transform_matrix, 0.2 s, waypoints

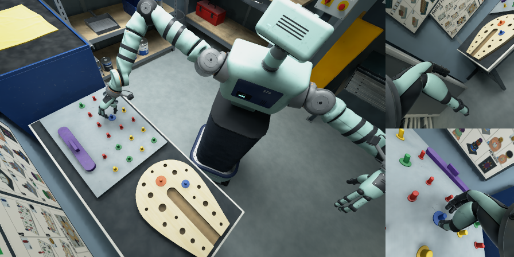R 362 -609 56, 0 0 -100, 87 -50 0, 28, tips 13 19 104, 18 60 105, 4 60 106. L 459 305 322, 0 0 -100, -91 42 0, 81, tips 13 10 103, 18 -89 104, 3 -90 105. Base. Camera 743 -134 794, -54 -8 -84, -34 93 13
right matrix: 0.496 0.868 -0.004 0.362 0.868 -0.496 0.002 -0.609 0.000 -0.004 -1.000 0.056; gripper: 0.028; thumb: 0.013 0.019 0.104; index: 0.018 0.060 0.105; middle: 0.004 0.060 0.106
left matrix: -0.422 -0.907 -0.002 0.459 -0.907 0.422 0.000 0.305 0.001 0.002 -1.000 0.322; gripper: 0.081; thumb: 0.013 0.010 0.103; index: 0.018 -0.089 0.104; middle: 0.003 -0.090 0.105
base: 0.000 0.000 0.000

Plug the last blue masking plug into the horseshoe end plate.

right matrix: 0.485 0.875 -0.002 0.364 0.875 -0.485 0.001 -0.610 0.000 -0.003 -1.000 0.048; gripper: 0.029; thumb: 0.013 0.018 0.105
left matrix: -0.415 -0.910 0.000 0.459 -0.910 0.415 -0.004 0.305 0.003 -0.002 -1.000 0.323
base: 0.000 0.001 0.000
